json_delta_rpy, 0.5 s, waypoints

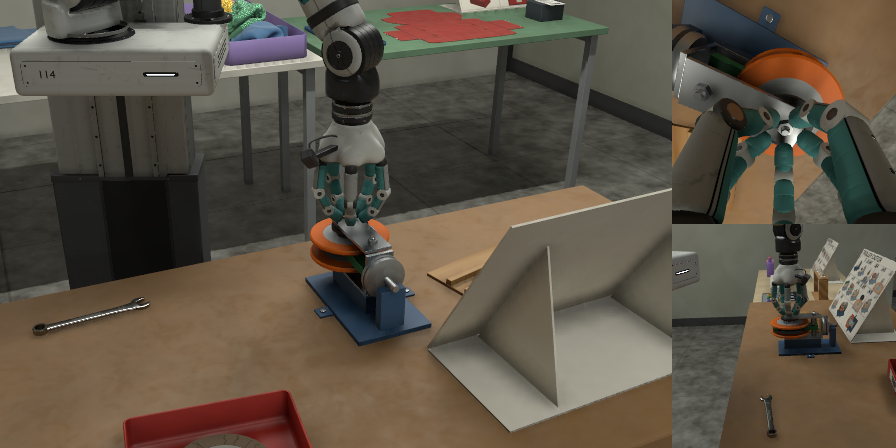R 332 439 133, 0 0 -100, -100 7 0, 24, tips 0 -20 146, 20 -6 146, 12 17 147, -12 16 146, -19 -6 146. Camera 1439 381 664, -89 3 -45, 3 100 1

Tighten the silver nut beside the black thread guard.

{"arm": {"position": {"x": 0.1, "y": 0.0, "z": -2.4}, "rotation": {"roll": -0.2, "pitch": 0.0, "yaw": 42.6}, "thumb": {"thumb_x": 0.0, "thumb_y": 0.8, "thumb_z": 0.0}, "index": {"index_x": 0.1, "index_y": 0.0, "index_z": 0.0}, "middle": {"middle_x": -0.4, "middle_y": -0.1, "middle_z": 0.1}, "ring": {"ring_x": -0.1, "ring_y": 0.1, "ring_z": 0.0}, "little": {"little_x": 0.4, "little_y": 0.0, "little_z": 0.1}}}
